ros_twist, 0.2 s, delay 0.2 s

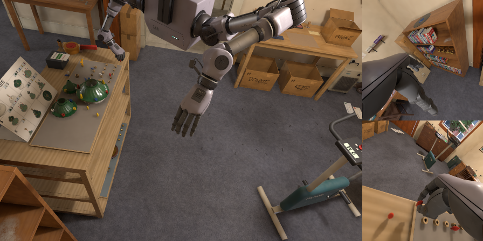R -108 -528 920, 0 0 -100, -23 97 0, 0, tips 14 35 124, 21 57 125, 5 44 64, -12 42 56, -28 39 52. L 488 386 1467, 0 0 -100, -100 0 0, 96, tips 15 12 123, 26 -105 124, 5 -106 125, -16 -106 122, -40 -102 103. Base. Camera 976 597 2083, -58 -27 -76, -56 82 14

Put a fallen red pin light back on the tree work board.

right_twist: {linear: {x: 0.220, y: 0.120, z: 0.040}, angular: {x: 0.01, y: -0.01, z: -0.66}}
right_gripper: {position: 0.000}
right_thumb: {thumb_x: 0.000, thumb_y: 0.000, thumb_z: 0.000}
right_index: {index_x: 0.000, index_y: 0.000, index_z: 0.000}
right_middle: {middle_x: 0.000, middle_y: 0.000, middle_z: 0.000}
right_ring: {ring_x: 0.000, ring_y: 0.000, ring_z: 0.000}
right_little: {little_x: 0.000, little_y: 0.000, little_z: 0.000}
left_twist: {linear: {x: 0.000, y: 0.000, z: 0.000}, angular: {x: 0.00, y: 0.00, z: 0.00}}
left_gripper: {position: 0.096}
left_thumb: {thumb_x: 0.000, thumb_y: 0.000, thumb_z: 0.000}
left_index: {index_x: 0.000, index_y: 0.000, index_z: 0.000}
left_middle: {middle_x: 0.000, middle_y: 0.000, middle_z: 0.000}
left_ring: {ring_x: 0.000, ring_y: 0.000, ring_z: 0.000}
left_little: {little_x: 0.000, little_y: 0.000, little_z: 0.000}
cmd_vel: {linear: {x: 0.000, y: 0.000}, angular: {z: 0.00}}
